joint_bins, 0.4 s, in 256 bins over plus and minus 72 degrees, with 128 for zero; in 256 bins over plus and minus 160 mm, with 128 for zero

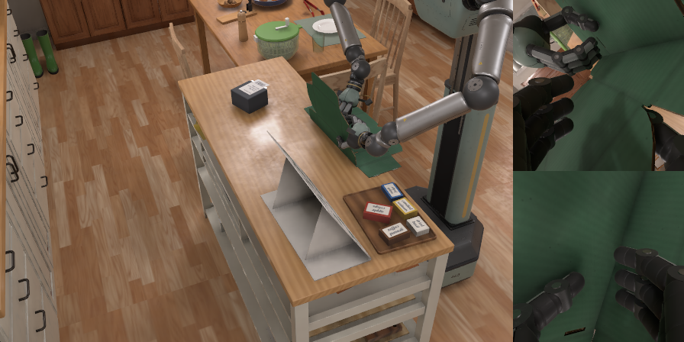R joints 54 41 -114 110 12 -44 72, 464 -41 32, 58 40 -71, 59 39 71, 28, tips 0 -22 144, 23 23 147, 0 23 147, -23 23 147. L joints 52 46 -89 77 -24 44 -11, 513 92 102, -1 -94 -34, 71 24 -67, 47, tips 0 34 146, 23 -31 147, 0 -31 147, -23 -31 147. Torso joints 922. Base. Camera 1317 1542 1259, -23 -74 -63, -93 35 -7

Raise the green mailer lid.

128 128 128 128 128 128 128 100 128 126 128 128 128 128 128 128 128 128 128 128 126 135 122 138 136 125 105 63 128 126 128 128 128 128 128 128 128 128 128 128 128 128 128 128
